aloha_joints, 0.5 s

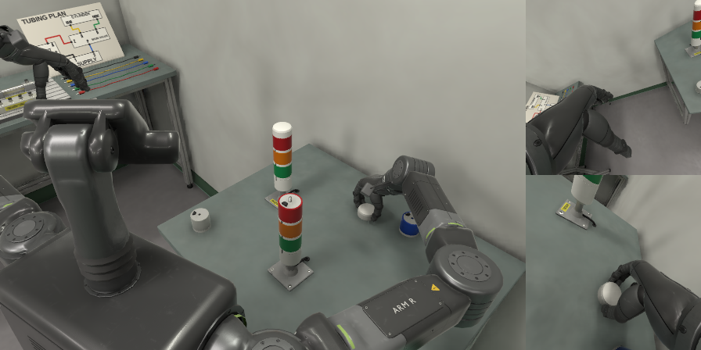R joints 89 35 -86 64 103 -54 -31, 648 -175 20, 0 0 -100, 60 80 0, 44, tips 15 16 124, 24 75 125, 6 76 125, -10 40 63, -21 39 57. L joints 101 84 -32 96 89 -115 11, 338 502 359, 0 0 -100, -100 0 0, 96, tips 15 12 123, 21 -106 124, 4 -106 125, -13 -107 122, -28 -104 102. Torso joints 215. Base. Camera -108 -324 732, 66 42 -62, 50 -86 -5
[1.755, 1.459, -0.561, 1.684, 1.556, -2.007, 0.190, 1.00, 0.015, 0.012, 0.123, 0.021, -0.106, 0.124, 0.004, -0.106, 0.125, -0.013, -0.107, 0.122, -0.028, -0.104, 0.102, 1.561, 0.613, -1.505, 1.112, 1.792, -0.940, -0.534, 0.46, 0.015, 0.016, 0.124, 0.024, 0.075, 0.125, 0.006, 0.076, 0.125, -0.010, 0.040, 0.063, -0.021, 0.039, 0.057, 0.215, 0.000, 0.000, 0.000]

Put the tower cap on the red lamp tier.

[1.726, 1.459, -0.533, 1.687, 1.555, -2.007, 0.190, 1.00, 0.015, 0.012, 0.123, 0.021, -0.106, 0.124, 0.004, -0.106, 0.125, -0.013, -0.107, 0.122, -0.028, -0.104, 0.102, 1.674, 0.623, -1.489, 1.129, 1.868, -1.070, -0.589, 0.30, 0.016, 0.028, 0.123, 0.023, 0.068, 0.124, 0.006, 0.069, 0.124, -0.010, 0.040, 0.058, -0.020, 0.039, 0.053, 0.216, 0.000, 0.000, 0.001]
